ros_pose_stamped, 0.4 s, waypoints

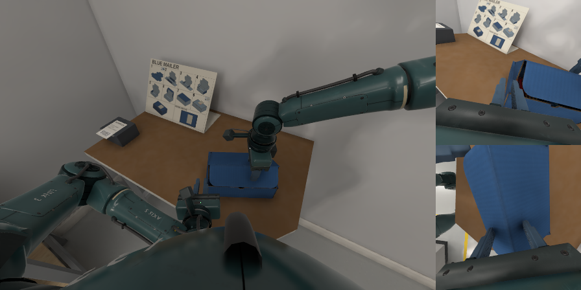R 431 -69 151, 9 0 -100, 99 8 9, 60. L 380 88 119, 94 11 -33, 12 -99 1, 14. Base. Camera 109 9 574, 70 7 -71, 10 -99 0
right_pose: {position: {x: 0.4315, y: -0.0690, z: 0.1515}, orientation: {x: 0.677, y: 0.734, z: 0.033, w: 0.032}}
right_gripper: {position: 0.0601}
left_pose: {position: {x: 0.3795, y: 0.0884, z: 0.1185}, orientation: {x: -0.814, y: -0.053, z: -0.578, w: 0.031}}
left_gripper: {position: 0.0137}
base: {forward: 0.0000, left: 0.0000, turn_left: 0.000}

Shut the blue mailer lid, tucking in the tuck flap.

right_pose: {position: {x: 0.4311, y: -0.0704, z: 0.1309}, orientation: {x: 0.657, y: 0.714, z: 0.179, w: 0.162}}
right_gripper: {position: 0.0436}
left_pose: {position: {x: 0.3965, y: 0.1633, z: 0.1286}, orientation: {x: -0.821, y: 0.063, z: -0.557, w: 0.105}}
left_gripper: {position: 0.0298}
base: {forward: 0.0001, left: 0.0000, turn_left: 0.000}
